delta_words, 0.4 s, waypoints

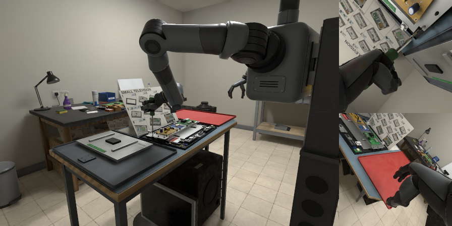R 504 186 1374, 0 100 0, -98 0 22, 63, tips 16 7 123, 27 86 125, 6 86 125, -16 86 121. L -163 192 950, -95 22 -24, 15 -38 -91, 0, tips 23 -35 94, 25 -41 68, 6 -39 65, -13 -36 59. Base. Camera 370, 0 22 98, 100 1 0

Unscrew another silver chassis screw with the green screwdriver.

R right 0 close 1t500501500i500499500m500501500r500500500 L up 2 away 30 cw 26t500499499i500500498m500499493r500499499 B500500500
